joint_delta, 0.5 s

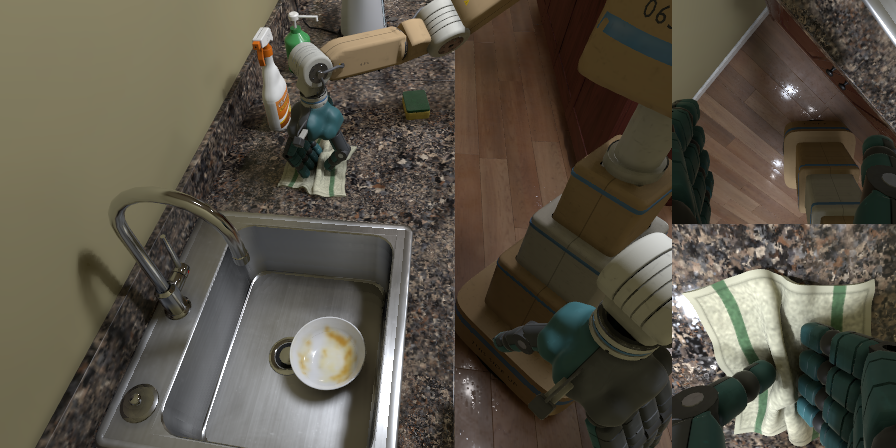R joints 32 35 63 -149 97 -131, 571 -479 897, 2 -2 -100, 57 -82 2, 23, tips 0 -22 178, 43 26 183, 14 26 183, -14 26 183, -43 26 183. L joints 53 15 64 18 -115 99, 652 242 1037, 0 0 -100, 0 -100 0, 156, tips 0 97 180, 43 -93 183, 14 -93 183, -14 -93 183, -43 -93 183. Torso joints 629. Camera 974 258 1650, -32 -56 -77, -81 58 -8

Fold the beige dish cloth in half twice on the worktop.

R495497508501504504504t500495502i500499500m500499500r500499500l500499500 L501500499500500500500
